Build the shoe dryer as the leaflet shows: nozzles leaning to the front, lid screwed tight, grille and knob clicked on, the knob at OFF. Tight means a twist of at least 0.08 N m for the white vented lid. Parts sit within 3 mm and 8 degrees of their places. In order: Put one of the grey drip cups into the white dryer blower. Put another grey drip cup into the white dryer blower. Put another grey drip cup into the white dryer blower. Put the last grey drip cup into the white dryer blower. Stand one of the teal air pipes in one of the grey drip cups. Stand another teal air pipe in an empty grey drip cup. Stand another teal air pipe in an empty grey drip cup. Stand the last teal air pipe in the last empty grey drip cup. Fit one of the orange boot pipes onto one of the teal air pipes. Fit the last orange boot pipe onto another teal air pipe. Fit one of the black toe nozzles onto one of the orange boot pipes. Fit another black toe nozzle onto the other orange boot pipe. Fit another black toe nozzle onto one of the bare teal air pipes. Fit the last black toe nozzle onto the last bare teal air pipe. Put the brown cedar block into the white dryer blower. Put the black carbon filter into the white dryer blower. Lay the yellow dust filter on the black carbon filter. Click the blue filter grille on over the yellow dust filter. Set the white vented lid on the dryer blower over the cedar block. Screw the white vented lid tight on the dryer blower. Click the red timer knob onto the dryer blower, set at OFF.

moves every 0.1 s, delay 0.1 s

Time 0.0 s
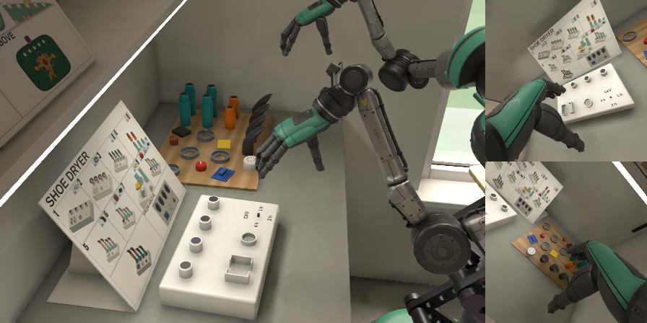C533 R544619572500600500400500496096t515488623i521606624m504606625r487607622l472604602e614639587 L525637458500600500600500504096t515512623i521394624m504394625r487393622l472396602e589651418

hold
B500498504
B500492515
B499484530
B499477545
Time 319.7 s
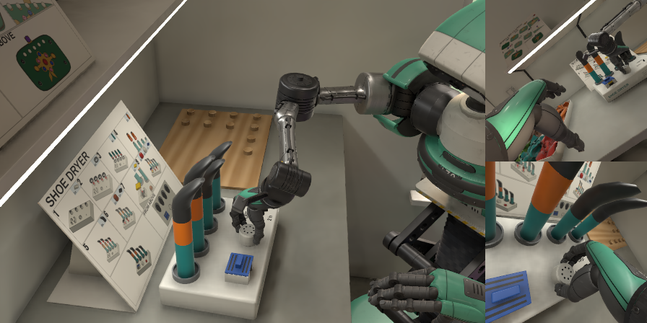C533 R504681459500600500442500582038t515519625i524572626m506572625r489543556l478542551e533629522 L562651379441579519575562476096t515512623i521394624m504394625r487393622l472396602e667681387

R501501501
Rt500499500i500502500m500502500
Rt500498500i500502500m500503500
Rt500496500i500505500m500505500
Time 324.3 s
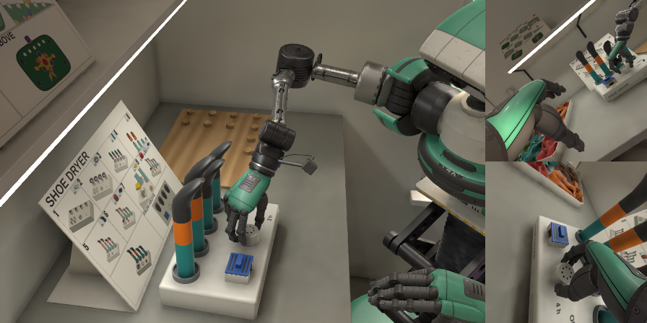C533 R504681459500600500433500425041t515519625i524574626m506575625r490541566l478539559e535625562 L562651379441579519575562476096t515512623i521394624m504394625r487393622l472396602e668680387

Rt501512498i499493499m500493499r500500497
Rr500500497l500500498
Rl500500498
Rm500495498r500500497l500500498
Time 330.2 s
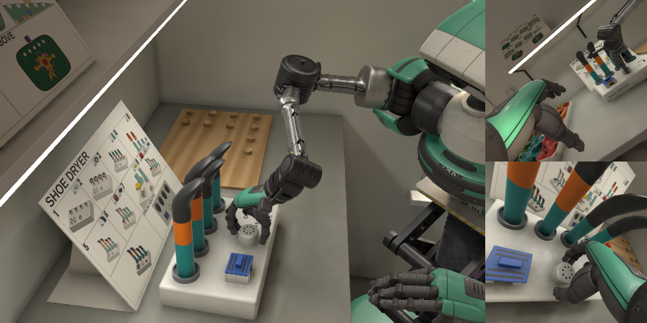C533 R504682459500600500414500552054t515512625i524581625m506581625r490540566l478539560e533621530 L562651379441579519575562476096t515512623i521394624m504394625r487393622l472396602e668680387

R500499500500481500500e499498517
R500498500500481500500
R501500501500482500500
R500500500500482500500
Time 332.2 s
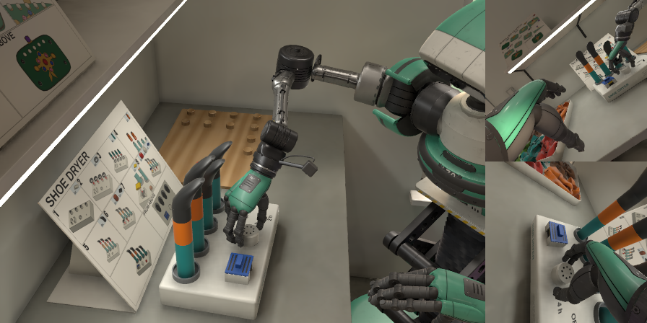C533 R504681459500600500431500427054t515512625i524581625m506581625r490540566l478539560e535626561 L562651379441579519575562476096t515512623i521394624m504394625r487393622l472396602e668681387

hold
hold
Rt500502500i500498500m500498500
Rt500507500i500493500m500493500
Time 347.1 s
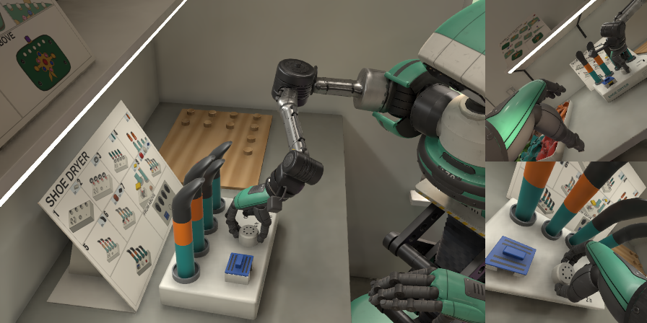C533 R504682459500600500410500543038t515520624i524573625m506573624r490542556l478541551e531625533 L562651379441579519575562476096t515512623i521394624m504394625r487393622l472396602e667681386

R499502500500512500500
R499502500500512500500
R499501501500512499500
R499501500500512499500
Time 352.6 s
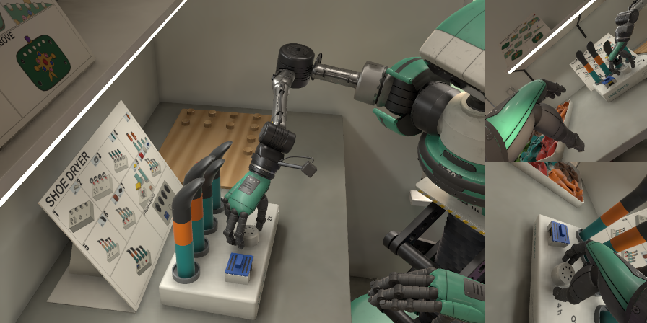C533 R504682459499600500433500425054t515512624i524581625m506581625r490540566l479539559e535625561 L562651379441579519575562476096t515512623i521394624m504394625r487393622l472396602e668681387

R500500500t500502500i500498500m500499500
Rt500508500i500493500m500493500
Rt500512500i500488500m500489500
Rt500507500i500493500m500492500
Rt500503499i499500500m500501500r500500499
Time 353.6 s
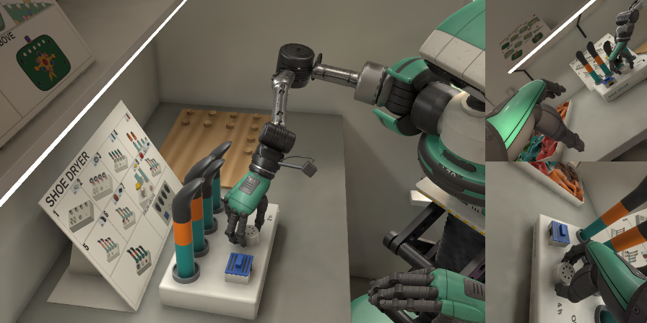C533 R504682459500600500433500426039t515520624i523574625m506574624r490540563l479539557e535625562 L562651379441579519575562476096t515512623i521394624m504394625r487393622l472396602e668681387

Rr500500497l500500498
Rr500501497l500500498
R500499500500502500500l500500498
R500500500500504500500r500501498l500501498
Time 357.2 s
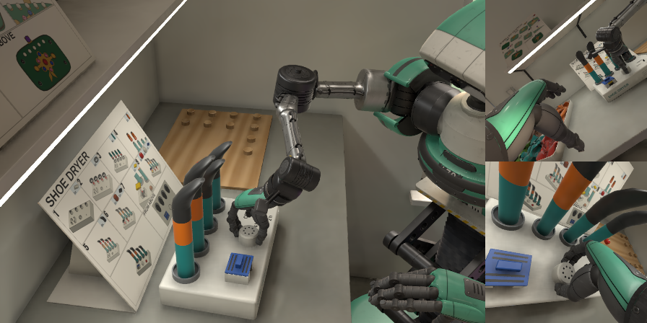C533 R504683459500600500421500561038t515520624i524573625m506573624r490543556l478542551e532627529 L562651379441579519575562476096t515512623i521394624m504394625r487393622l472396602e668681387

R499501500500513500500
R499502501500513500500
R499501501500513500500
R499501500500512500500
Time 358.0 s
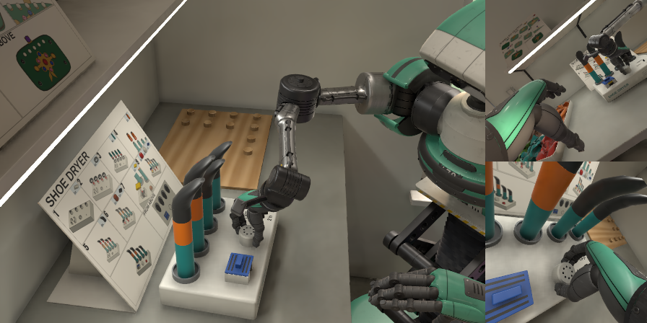C533 R504683459500600500445500583038t515520625i524573625m506573624r490543556l478542551e533630521 L562651379441579519575562476096t515512623i521394624m504394625r487393622l472396602e668681387

Rt502510499i499496500m500497500
Rt501504500i500498500m500499500
Rt500499500i500501500m500501500
hold
Rt500499500i500502500m500502500
R500501500t500498500i500503500m500503500
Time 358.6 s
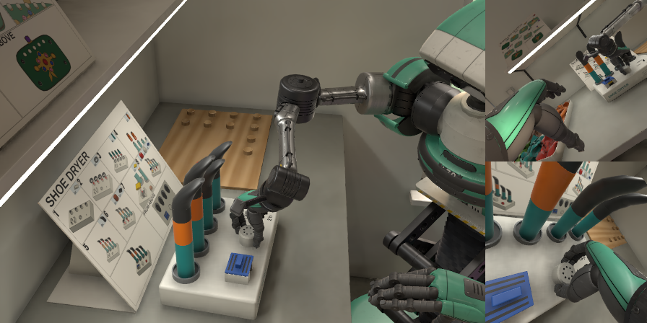C533 R504683459500600500445500583041t515518625i524574625m506574624r490543556l478542551e533630521 L562651379441579519575562476096t515512623i521394624m504394625r487393622l472396602e668681387

Rt500496500i500505500m500505500
Rt500494499i500506500m500505500r500500503l500500503
Rr500499504l500499504
Rt500498500m500502501r500498507l501498506
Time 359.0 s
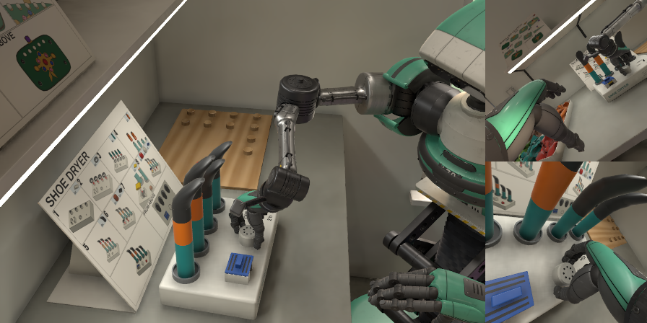C533 R504683459500600500445500583052t515513624i524580625m506579624r490543558l478542552e533630521 L562651379441579519575562476096t515512623i521394624m504394625r487393622l472396602e668681387

Rr500499504l500499503
R500499500500497500500r500500503e499493501
R500499500500493500500m500501500r500500502l500500502e500486504
R500499500500488500500r500500502e500482507
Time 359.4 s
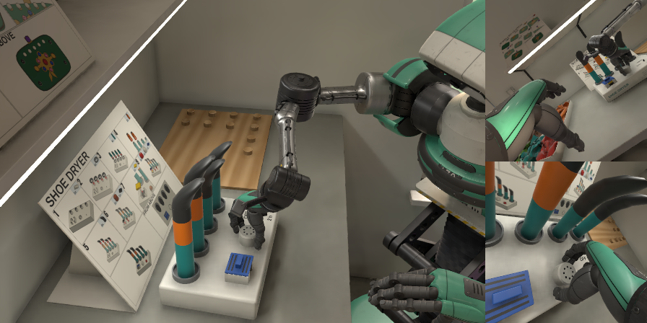C533 R504683459500600500442500582054t515512625i524581625m506581625r490542563l478540556e533629521 L562651379441579519575562476096t515512623i521394624m504394625r487393622l472396602e667681387

R500497500500484500500e501477510
R501500501500481500500r500499501e501479512
R500499500500480500500r500499501e500485514
R500498500500481500500l501499501e499492515
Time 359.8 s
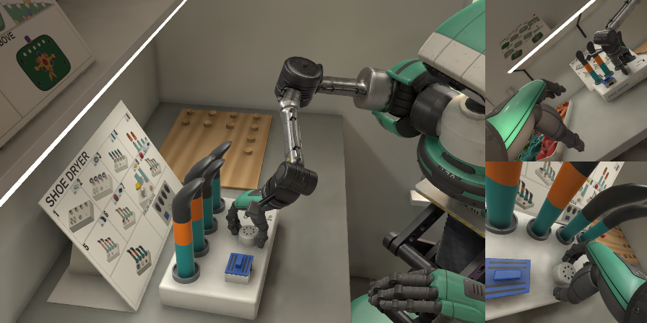C533 R504683459500600500424500565054t515512625i524581625m506582625r490541565l478540558e533621525 L562651379441579519575562476096t515512623i521394624m504394625r487393622l472396602e667681386

R501501501500481499500r500500501e498497516
R500498500500481500500r500500501
R500499501500481500500
R501500501500481500500
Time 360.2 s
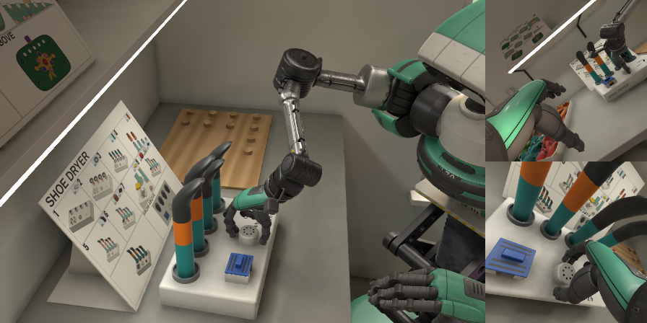C533 R504683459500600500409500542054t515512625i524581625m506582625r490540566l479539559e533618532 L562651379441579519575562476096t515512623i521394624m504394625r487393622l472396602e667681386

R500499501500481500500
R500499500500481500500
R500499500499481500500
R500499500499480500500
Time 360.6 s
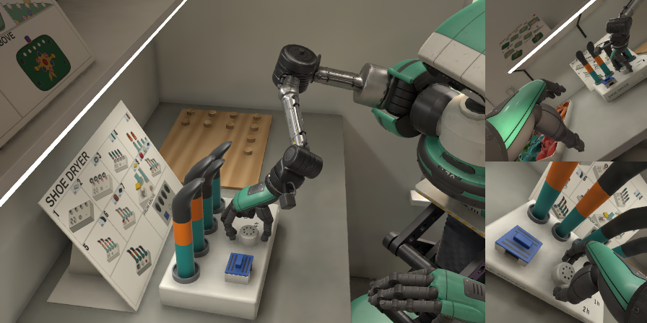C533 R504683459500600501401500515054t515512625i524581625m506582625r490540566l479539559e533618539 L562651379441579519575562476096t515512623i521394624m504394625r487393622l472396602e667681386

R500499500500480500500
R500499500500481500500
R500499500500481500500
R500500500499481500500
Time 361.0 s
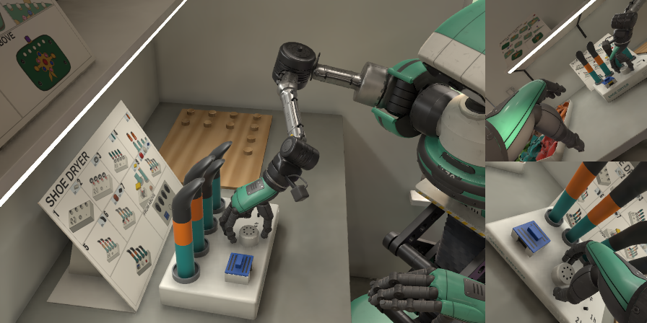C533 R504682459500600500401500486054t515512625i524581625m506582625r490540566l479539559e533619547 L562651379441579519575562476096t515512623i521394624m504394625r487393622l472396602e667681386

R500500500499481500500
R501499500500481500500
R501499500500481500500
R501499501500481500500e503501514
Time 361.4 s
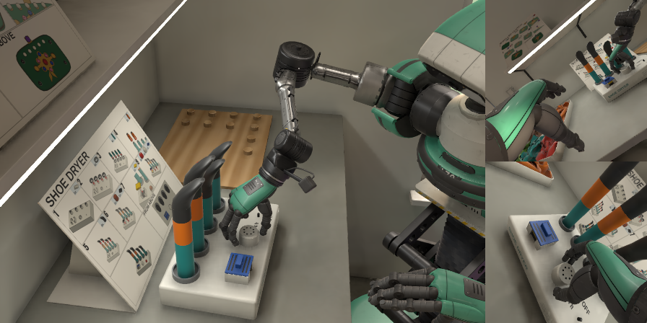C533 R504682459500600501409500459054t515512625i524581625m506582625r490540566l479539559e533621553 L562651379441579519575562476096t515512623i521394624m504394625r487393622l472396602e667681386

R500499501499481500500e503501513
R500498500499481500500e503502512
R500500500500481499500e502504510
R499498500500485500500
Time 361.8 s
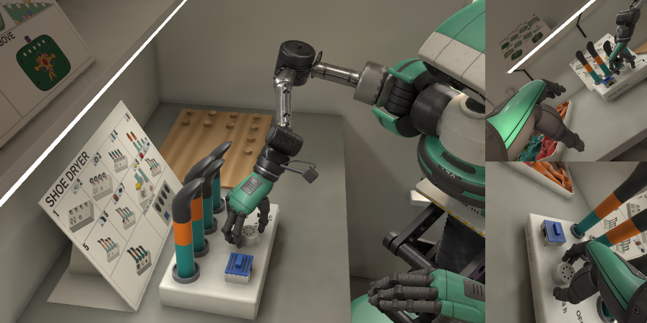C533 R504682459500600500424500435054t515512625i524581625m506582625r490540566l479539559e535622559 L562651379441579519575562476096t515512623i521394624m504394625r487393622l472396602e667681387

R500501501500490500500
R500499500499494500500
hold
hold
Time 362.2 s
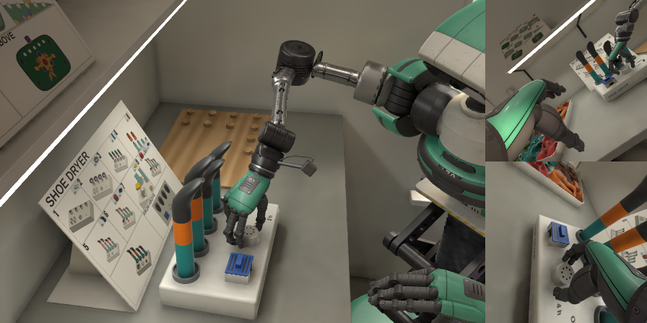C533 R504682459500600500434500425054t515512625i524581625m506582625r490540566l479539559e535623561 L562651379441579519575562476096t515512623i521394624m504394625r487393622l472396602e667681387

Rt500502500i500498500m500498500
Rt500507500i500493500m500493500
Rt500512500i500488500m500488500
Rt500511500m500489500
Rt500503499i499500500m500500499r500500499
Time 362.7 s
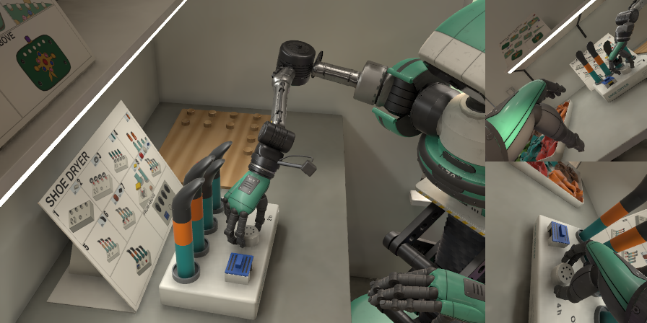C533 R504682459500600500434499425042t515518625i524574625m506575625r490540566l479539559e535623561 L562651379441579519575562476096t515512623i521394624m504394625r487393622l472396602e667681387

Rt501507499i499500500m500501499r500500497l500500498
Rt501511497i499498499m500499498
Rt501510498i500496499m500497499r500500497l501500497
Rt501512498i500493499m500494499r500500497
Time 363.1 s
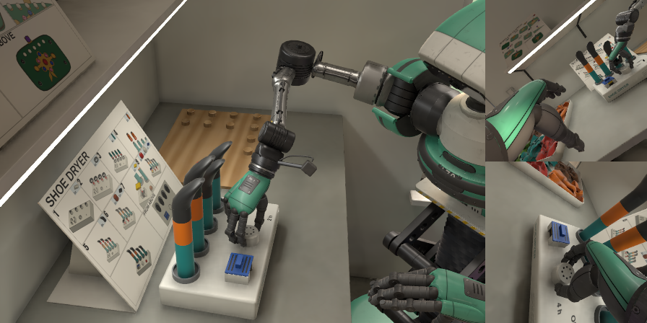C533 R504682459500600500434500425039t515520624i523574625m506574624r490540563l479539557e535623562 L562651379441579519575562476096t515512623i521394624m504394625r487393622l472396602e667681387

Rl501501497
Rt500511498r500500497
Rt500512498m500496499l500500498
R500499500501502500500i499495499r500501497l500500498
R500500500501504500500
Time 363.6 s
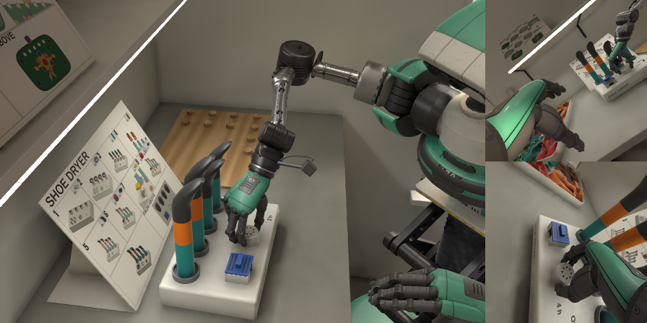C533 R504682459500600500434499425038t515519624i524572625m506572625r490540560l479540554e535623561 L562651379441579519575562476096t515512623i521394624m504394625r487393622l472396602e667681387

R500501500500508500500
R500501500500510500500t501512498r500501498l500501498
R500502500500512500500
R500502500500512500500
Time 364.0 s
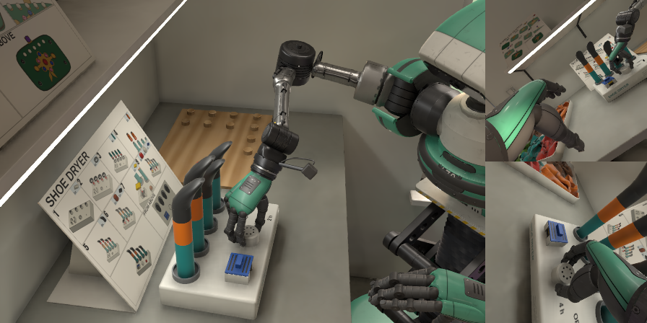C533 R504682459500600500426500432038t514519624i524572625m506572625r490541558l479540552e535623560 L562651379441579519575562476096t515512623i521394624m504394625r487393622l472396602e667681387

R500502500500512500500r499501499l500501499
R500502500500512500500
R500501500500512500500
R500501500501512499500
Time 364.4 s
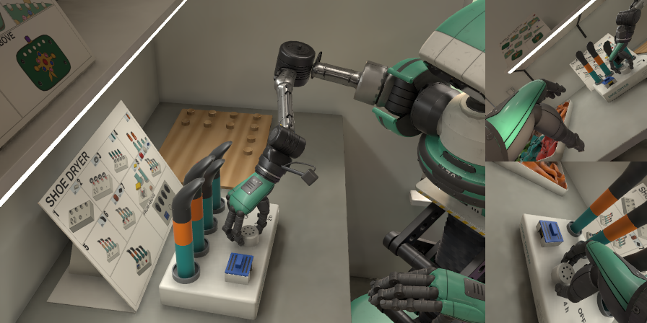C533 R504682459500600499416499446038t514519624i524572625m506572625r490542556l478542551e534622558 L562651379441579519575562476096t515512623i521394624m504394625r487393622l472396602e667681387

R500502500501512499500
R500502500500512500500
R500501500500512500500
R500501500500512500500
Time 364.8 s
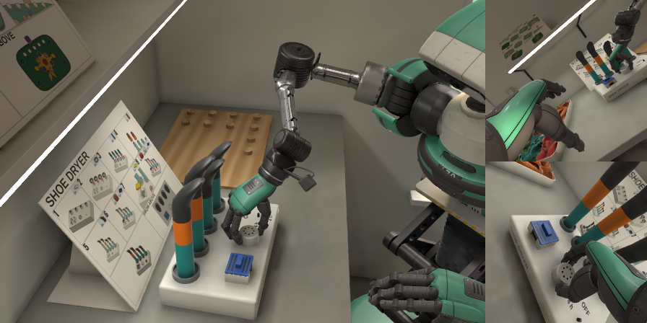C533 R504682459500600500408500462038t514519624i524572625m506572625r490542556l478542551e533622554 L562651379441579519575562476096t515512623i521394624m504394625r487393622l472396602e667681387

R499501500501512500500
R499501500501512500500
R500501500500512500500
R500501500500512500500
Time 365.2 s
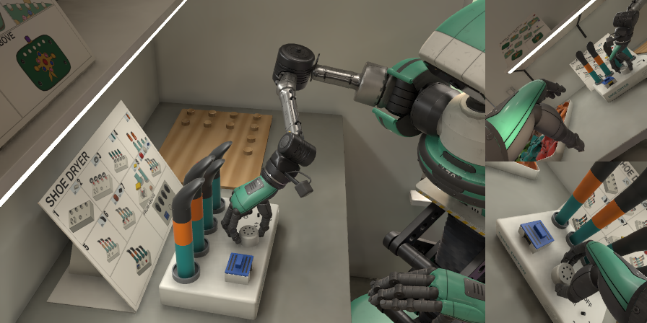C533 R504682459500600500402500479038t514519624i524572625m506572625r490542556l478542551e533622550 L562651379441579519575562476096t515512623i521394624m504394625r487393622l472396602e667681387

R500501500500512500500
R499501500500512500500
R500502500500512500500
R500501500500513500500t503512498r500501500
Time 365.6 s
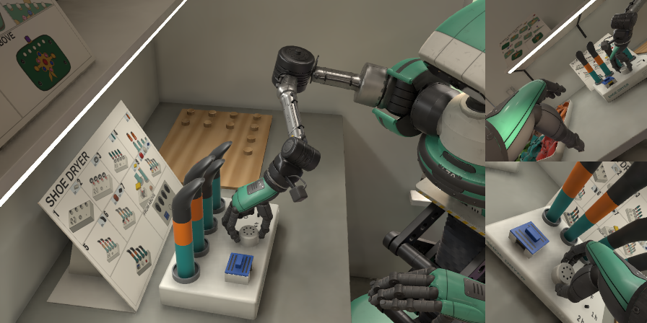C533 R504682459500600500400500496038t514519624i524572625m506572625r490542556l478542551e532622546 L562651379441579519575562476096t515512623i521394624m504394625r487393622l472396602e667681387

R499501500501513500500
R499501500501512499500
R500501500500512500500
R500501500500512500500
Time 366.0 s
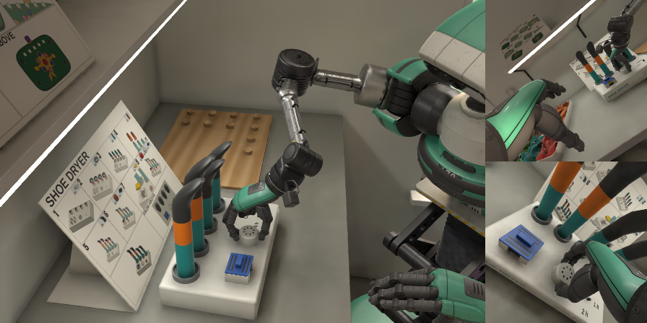C533 R504682459500600500401500514038t515519624i524572625m506572625r490543556l478542551e532622541 L562651379441579519575562476096t515512623i521394624m504394625r487393622l472396602e667681387

R499501500500512500500
R499501500500512500500
R500501500500512500500
R500501500500512500500
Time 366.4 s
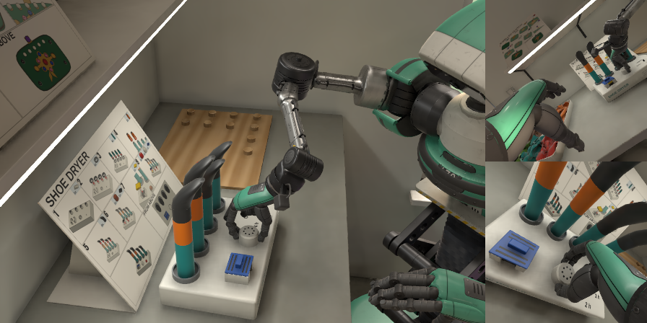C533 R504682459500600500405500532038t515519624i524572625m506572625r490543556l478542551e532622536 L562651379441579519575562476096t515512623i521394624m504394625r487393622l472396602e667681387

R499501500500512500500
R499501500500512499500
R499501500500512499500
R499501500500512500500
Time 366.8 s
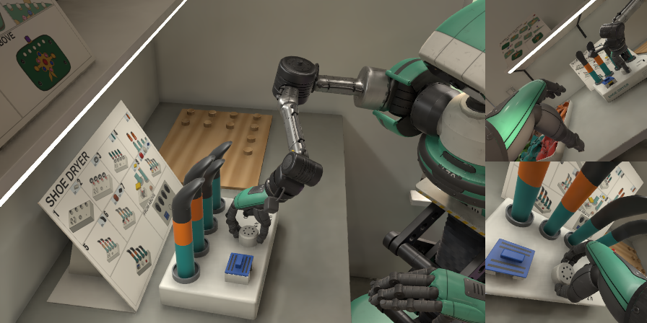C533 R504683459500600500412500548038t515519624i524572625m506572625r490543556l478542551e532623532 L562651379441579519575562476096t515512623i521394624m504394625r487393622l472396602e667681387

R500501500500512500500
R500501500500512500500
R499502500500512500500
R499501500501512500500
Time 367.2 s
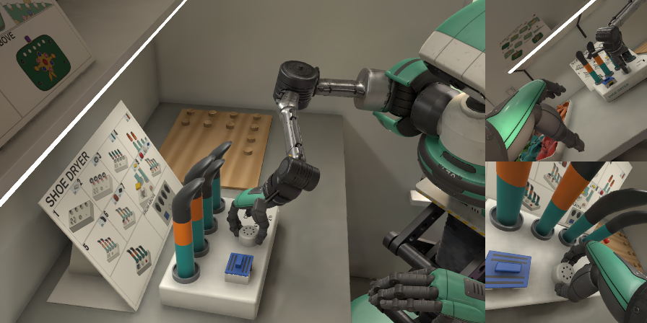C533 R504683459500600500422500562038t515519624i524572625m506572625r490543556l478542551e532624528 L562651379441579519575562476096t515512623i521394624m504394625r487393622l472396602e667681387

R499501500500512500500
R499501500500512500500
R499501500500512500500
R499501500500511500500
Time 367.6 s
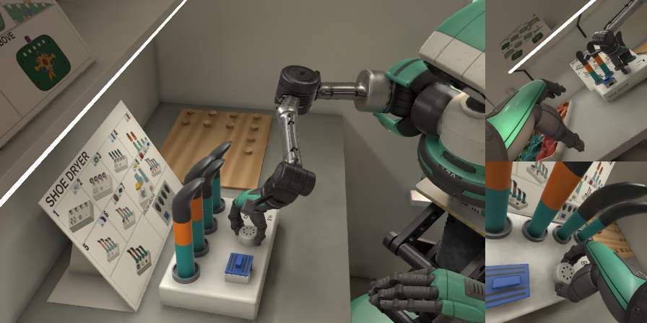C533 R504683459500600500434500575038t515519624i524572625m506572625r490543556l478542551e533626524 L562651379441579519575562476096t515512623i521394624m504394625r487393622l472396602e667681387

R500501500500509500500
R500501500500506499500
R499501500
hold
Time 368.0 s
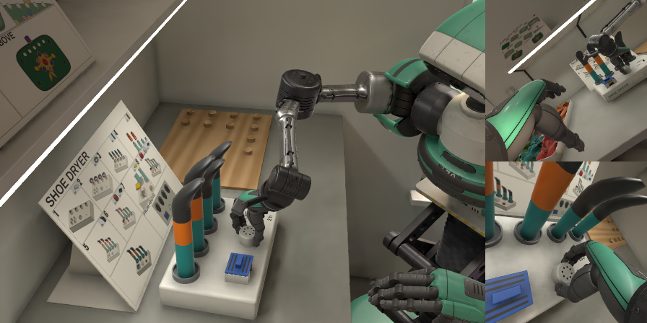C533 R504683459500600500444500583038t515520624i524572625m506572625r490543556l478542551e533627521 L562651379441579519575562476096t515512623i521394624m504394625r487393622l472396602e667681387

R499501500500500500500
hold
Rt501510498
Rt501504500i500498500m500498500
Rt500499500i500501500m500501500
hold
R500501500t500499500i500502500m500502500
Rt500498500i500503500m500503500
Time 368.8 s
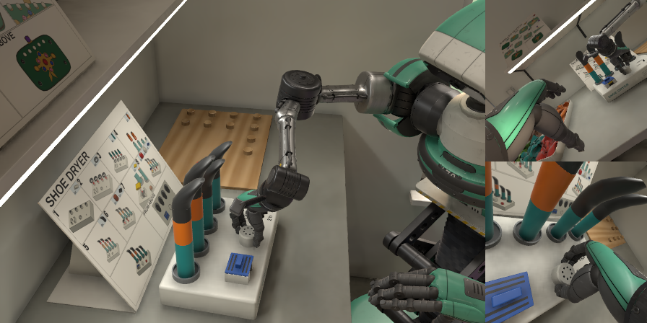C533 R504683459500600500445500584041t515518624i524573625m506573625r490543556l478542551e533627521 L562651379441579519575562476096t515512623i521394624m504394625r487393622l472396602e667681387

R500500500t501496500i500505500m500505500
Rt501494500i500506500m500506500r500500503l500499501
Rt500496500i500505500r500498506l501498505
Rt500498500r500499504l500499504
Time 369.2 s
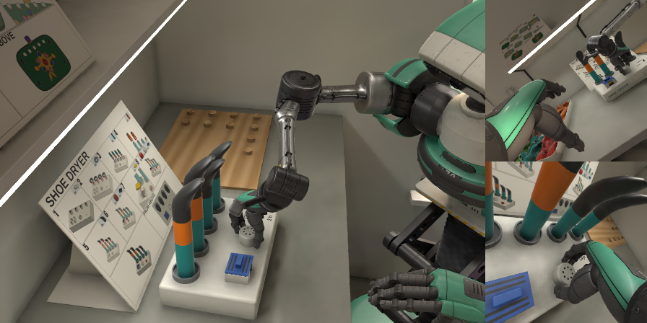C533 R504683459500600500445500584049t515514624i524578625m506578625r490543557l478541551e533627521 L562651379441579519575562476096t515512623i521394624m504394625r487393622l472396602e667681387

Rr500498505l501499506
R500499500500497500500r500499504e500495502
R500499500500493500500r500498503l501499504e500488504
R501499500500487500500r500500502l500500502e501482507
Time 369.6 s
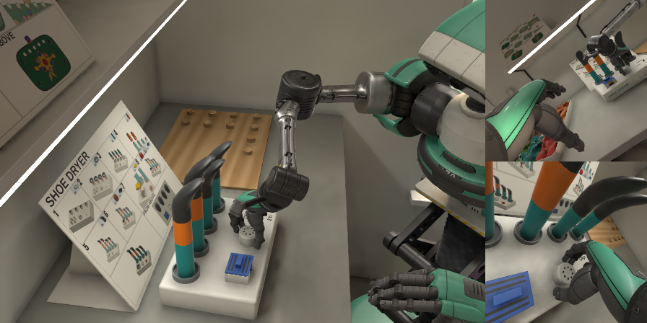C533 R504683459500600500444500583054t515512624i524581625m506581625r490541563l479539557e533627521 L562651379441579519575562476096t515512623i521394624m504394625r487393622l472396602e667681387

R501499500500483500500r500500502e501482511
R501498501500481500500e500487514
R501501501500481500500e498495515
R499500500500481500500e498496516
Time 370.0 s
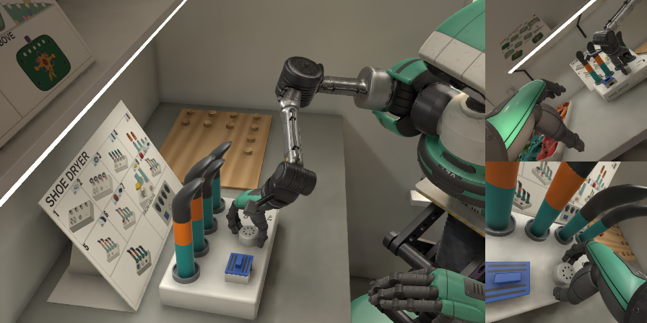C533 R504683459500600500427500568054t515512624i524581625m506581625r490540566l479539559e534620525 L562651379441579519575562476096t515512623i521394624m504394625r487393622l472396602e667681387

R499500500500481500500e498497516
R500498500499481500500e498497517
R501499500499481500500e499497518
R500499500500481500500e498501518
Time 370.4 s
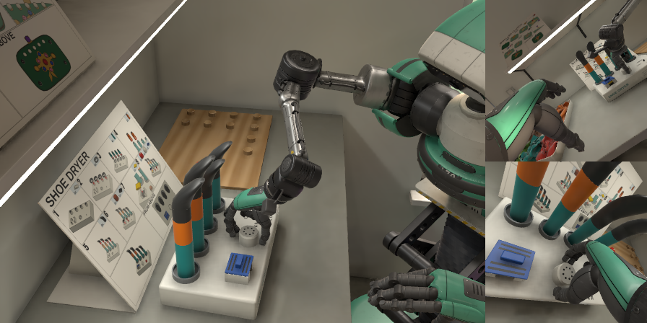C533 R504683459500600500411500545054t515512624i524581625m506581625r490540566l479539559e533619532 L562651379441579519575562476096t515512623i521394624m504394625r487393622l472396602e667681387

R500498500500481500500e498503519
R501502501500481500500
R500497499499481500500
R501500501500481500500
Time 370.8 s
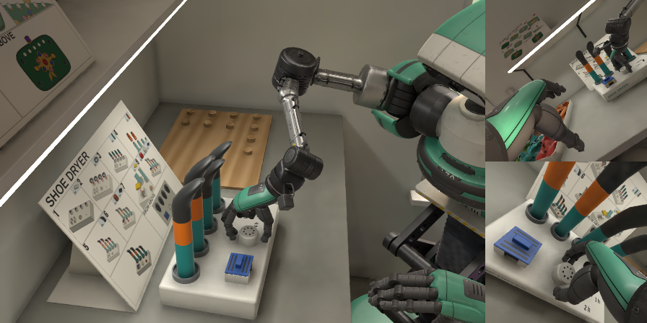C533 R504683459500600500402500518054t515512624i524581625m506581625r490540566l479539559e532620539 L562651379441579519575562476096t515512623i521394624m504394625r487393622l472396602e667681386

R500500501500480500500
R500500500500480500500
R500499500500481500500e502500517
R500499500500481500500e502500517
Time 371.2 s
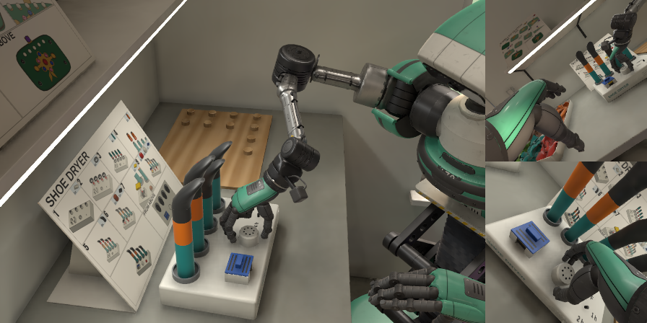C533 R504683459500600500401500489054t515512624i524581625m506581625r490540566l479539559e532621547 L562651379441579519575562476096t515512623i521394624m504394625r487393622l472396602e667681386

R500499500499481500500e502502517
R501501501500481500500e502504516
R499497500499481500500e503501516
R500498500499481500500
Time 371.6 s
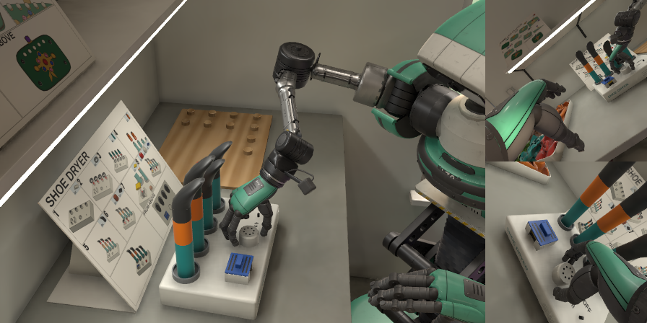C533 R504683459500600501407500462054t515512624i524581625m506581625r490540566l479539559e533621553 L562651379441579519575562476096t515512623i521394624m504394625r487393622l472396602e667681386

R501501501500481499500
R499498500500481500500
R499499500500481500500
R500499500499485500500
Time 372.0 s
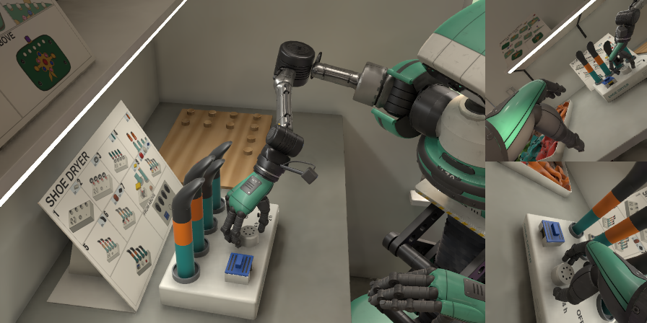C533 R504682459500600501422500438054t515512624i524581625m506581625r490540566l479539559e534623559 L562651379441579519575562476096t515512623i521394624m504394625r487393622l472396602e667681386

R500500501499489500500
hold
R500500500500498500500
hold
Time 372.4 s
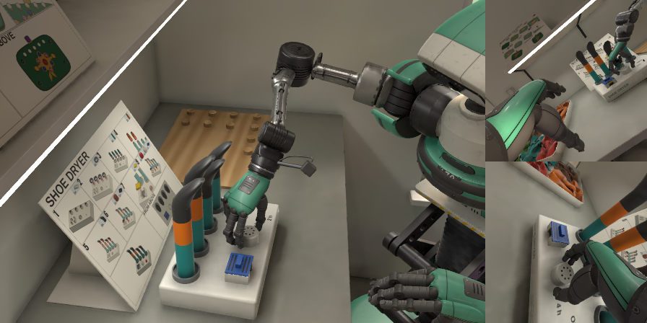C533 R504682459500600500433500425054t515512624i524581625m506581625r490540566l479539559e535624561 L562651379441579519575562476096t515512623i521394624m504394625r487393622l472396602e667681386

Rt500502500i500498500m500499500
Rt500508500i500493500m500493500
Rt500512500i500488500m500489500
Rt500504500i500496500m500496501
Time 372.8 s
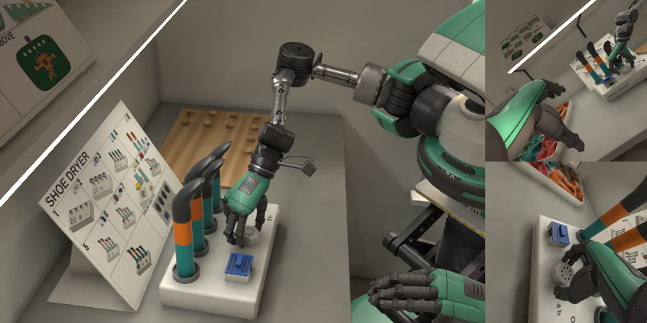C533 R504682459500600500434500425046t515516624i524577625m506577625r490540566l479539559e535624561 L562651379441579519575562476096t515512623i521394624m504394625r487393622l472396602e667681386

Rt500504499m500501500r500500499
R500499500t501508498i499500499m500501499r500500497l500500497
Rt501510498i499497499m500498498l501500497
Rr500500497
